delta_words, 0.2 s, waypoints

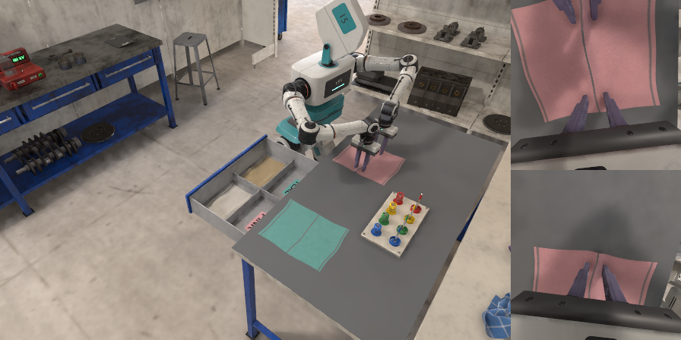R 501 1199 1320, 0 100 0, -74 0 68, 30. L 620 1199 1449, 0 100 0, -74 0 68, 37. Base. Camera 2052, -2 67 74, 100 2 0

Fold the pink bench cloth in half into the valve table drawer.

R right 1 down 3 tipaway 0 close 1 L right 1 down 4 tipaway 0 close 7 B499500500
